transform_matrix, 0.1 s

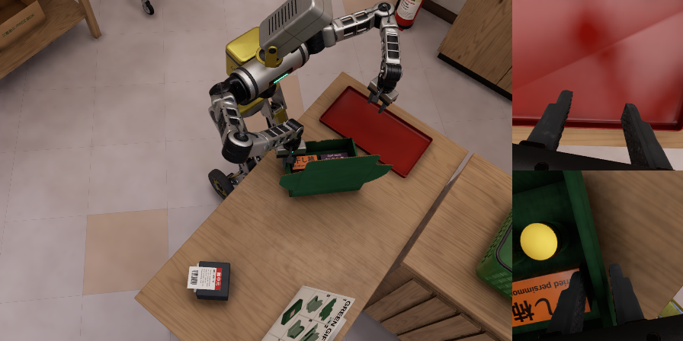R 329 -125 871, 14 -10 -98, -55 -83 0, 24. L 378 303 949, 0 0 -100, -100 0 0, 51. Base. Camera 817 -807 2448, -31 32 -90, 65 76 5
right matrix: 0.822 -0.551 0.144 0.329 -0.542 -0.834 -0.098 -0.125 0.174 0.002 -0.985 0.871; gripper: 0.024
left matrix: 0.000 -1.000 0.000 0.378 -1.000 0.000 -0.004 0.303 0.004 0.000 -1.000 0.949; gripper: 0.051
base: 0.000 0.000 0.000

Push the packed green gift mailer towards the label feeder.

right matrix: 0.822 -0.550 0.145 0.329 -0.541 -0.835 -0.097 -0.125 0.175 0.002 -0.985 0.868; gripper: 0.000
